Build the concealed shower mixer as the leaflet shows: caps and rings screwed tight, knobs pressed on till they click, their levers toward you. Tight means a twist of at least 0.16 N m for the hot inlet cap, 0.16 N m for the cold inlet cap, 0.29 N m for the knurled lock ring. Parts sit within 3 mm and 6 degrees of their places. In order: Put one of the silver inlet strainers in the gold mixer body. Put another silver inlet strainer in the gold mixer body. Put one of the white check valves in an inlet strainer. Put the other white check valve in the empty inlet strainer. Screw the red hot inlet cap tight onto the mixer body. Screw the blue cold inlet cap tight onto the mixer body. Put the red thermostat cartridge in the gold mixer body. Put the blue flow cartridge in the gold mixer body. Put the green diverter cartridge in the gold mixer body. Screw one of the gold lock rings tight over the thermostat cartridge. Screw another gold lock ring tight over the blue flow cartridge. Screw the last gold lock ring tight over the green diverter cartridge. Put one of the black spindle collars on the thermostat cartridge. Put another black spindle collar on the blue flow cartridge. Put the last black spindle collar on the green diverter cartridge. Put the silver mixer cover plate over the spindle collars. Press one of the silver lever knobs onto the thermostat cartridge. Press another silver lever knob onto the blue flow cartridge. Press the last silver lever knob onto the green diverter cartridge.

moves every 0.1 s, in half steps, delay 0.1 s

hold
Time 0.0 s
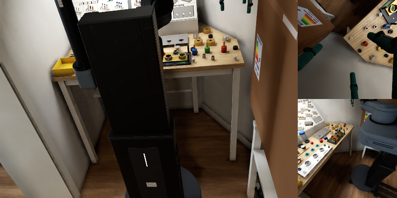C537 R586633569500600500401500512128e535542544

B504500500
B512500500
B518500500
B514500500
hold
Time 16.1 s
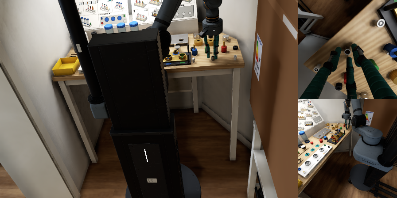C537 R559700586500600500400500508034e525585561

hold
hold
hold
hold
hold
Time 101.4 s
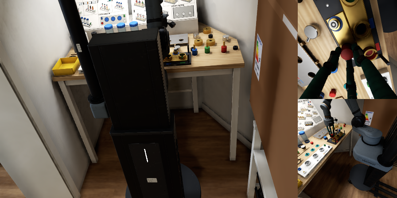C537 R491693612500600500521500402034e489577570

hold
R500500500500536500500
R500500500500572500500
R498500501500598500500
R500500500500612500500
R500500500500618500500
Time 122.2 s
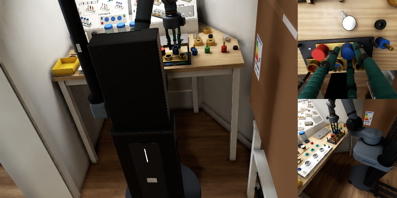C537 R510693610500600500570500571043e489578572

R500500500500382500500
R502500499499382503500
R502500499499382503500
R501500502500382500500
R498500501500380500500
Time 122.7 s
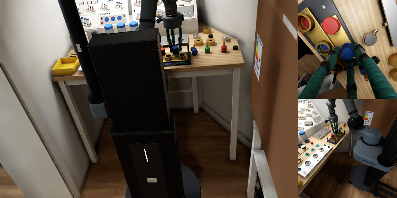C537 R510693610500600500466500594043e493577571

R498500501500380500500
R500500500501382502500
R502500499499382503500
R500500500498382501500
R500502500500382500500
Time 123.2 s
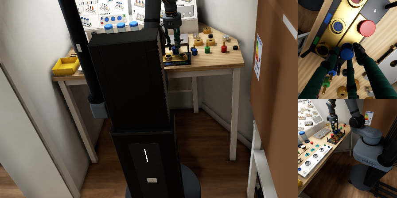C537 R510693610500600500401500510043e496577570

R499502498500380500500
R499500498500380500500
R500498500500384500500
R501500502500398500500
R501500502498418501488
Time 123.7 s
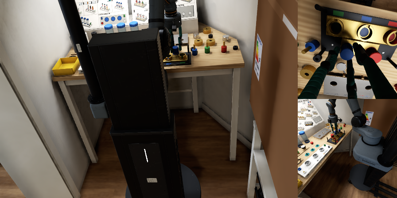C537 R510693610501600500446501416043e498578569

R500500500498452501500
hold
hold
hold
hold
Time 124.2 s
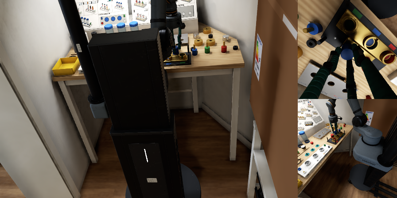C537 R510693610500600500473500404035e499578569

R497500499501502502496
hold
R497500499500500500500
hold
hold
R497500499500534500500
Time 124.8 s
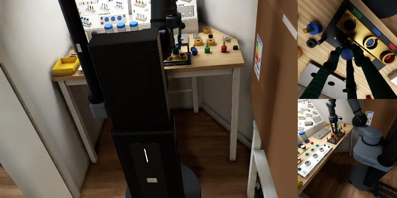C537 R510693610500600500473500404034e499578569

R497500499500568500500
R497500499500594500500
R497500499500612500500
R497500499500620500500
R497500499500620500500
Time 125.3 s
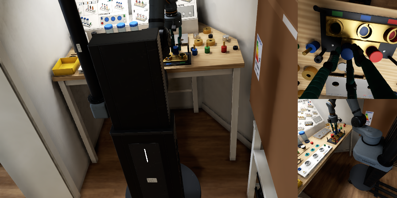C537 R510693610500600500414500450034e497577570

R498500501500620500500
R498500501500622500500
R498500501500622500500
R498502501500620500500
R497500499500620500500
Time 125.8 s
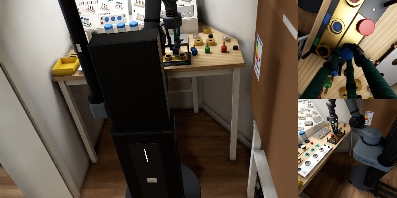C537 R510693610500600500417500556034e494577571

R497500499500620500500
R497500499500622500500
R497500499500622500500
R497500499500620500500
R497500499500620500500
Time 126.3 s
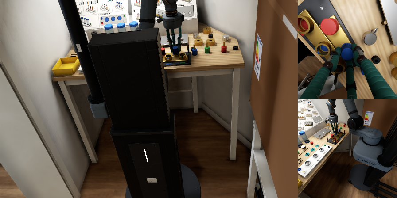C537 R510693610500600500515500599034e491578572

R497500499500620500500
R497500499500620500500
R497502499500622500500
R497502499500618500500
R497502499500602500500
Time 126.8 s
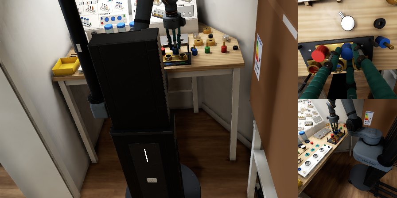C537 R510693610500600500595500530034e488579573

R499502498500582500515
R499502498500548500508
R499500498500518500500
R500500500
R500500500500496500500
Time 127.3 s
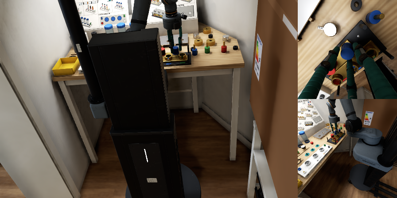C537 R510693609500600500598500481043e486579573

R500500500500474500500
R500500500500448500500
R501500502500418500500
R501500502500394500500
R500498500500384500500e518494498
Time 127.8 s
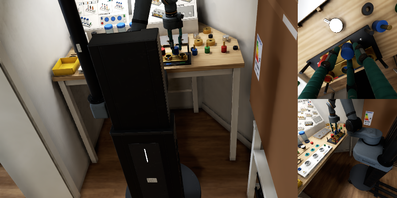C537 R510693609500600500596500528043e488579573

R500498500500382500500
R502500499500382500500
R499502498498382501500
R500500500500382500500
R501500502501382502500
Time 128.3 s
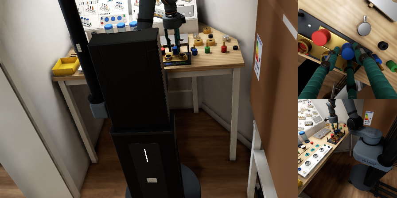C537 R510693609501600499518500598043e491577572

R500500500501382502500
R500500500498382501500
R500500500498382501500
R500500500500382500500
R500500500501382502500
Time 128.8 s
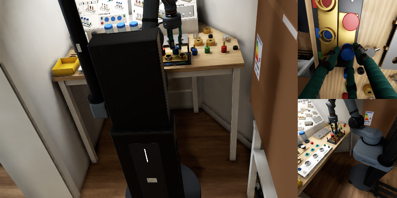C537 R510693610501600500419501559043e494577571

R500498500501382502500
R500500500500382500500
R500500500500382500500
R500500500498382501500
R503500501498384501500
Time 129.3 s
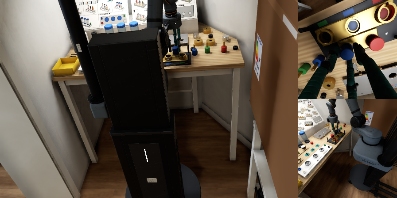C537 R510693610500600500411501453043e498577570

R501500502500382500500
R500500500500386500500
R499500498500406500500
R500500500500432500488
R498500501500464500500
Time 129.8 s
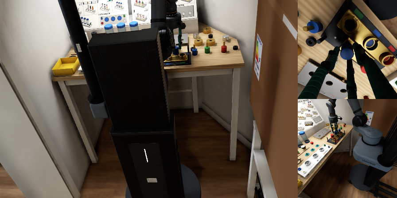C537 R510693610500600500490500401043e500578568

hold
hold
R500502500
hold
hold
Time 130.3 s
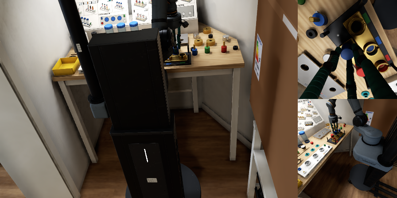C537 R510693610500600500500500400035e500578569

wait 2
R498500501501536502500
R498502501501572502500
R498502501500596500500
R498502501500612500500
R498502501501620502500
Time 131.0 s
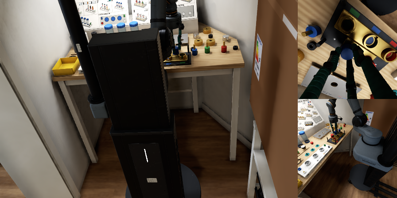C537 R510693610501600500438500422035e498578569

R498502501501620502500
R498502501500620500500
R498502501500620500500
R498502501501620502500
R498502501501620502500
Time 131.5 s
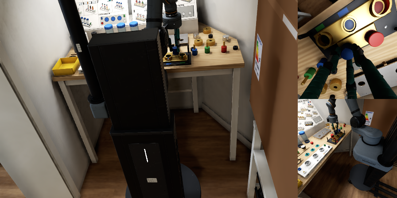C537 R510693610500600500403500523035e496577571

R498502501500620500500
R498500501500620500500
R497502499500620500500
R497502499500618500500
R497502499500620500500
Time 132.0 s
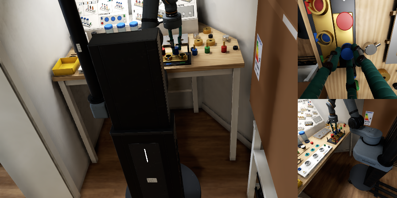C537 R510693610500600500467500594035e492578572

R498502501500620500500
R498502501500620500500
R498502501500620500500
R498502501500620500500
R497500499500618500500
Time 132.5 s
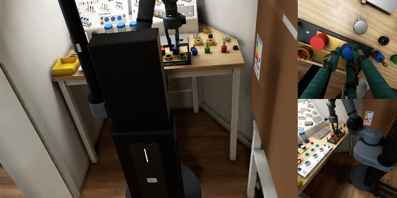C537 R510693610500600500571500571035e489578573

R498500501500606500500
R498500501500588500500
R498500501499554498500
hold
R498500501500504500500
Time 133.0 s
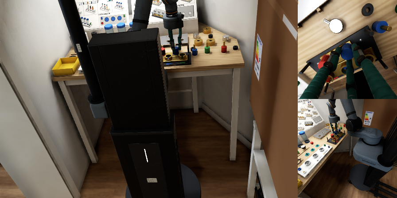C537 R510693610500600500600500506034e487579573

hold
R498500501500502500504
hold
hold
hold
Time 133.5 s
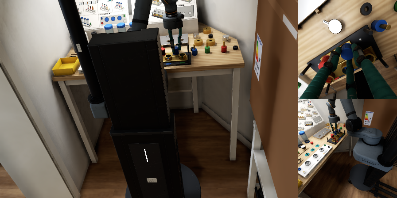C537 R510693610500600500600500505034e487579573

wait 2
R497502499501518502500
R497502499501536502500
R497502499500544500500
R497502499500548500500
R497502499500538500500
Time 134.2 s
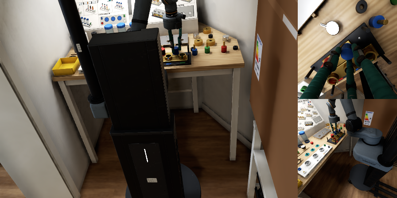C537 R510693610500600500599500487035e487579573

hold
hold
R498502501498504501515
R498502501498504501511
hold
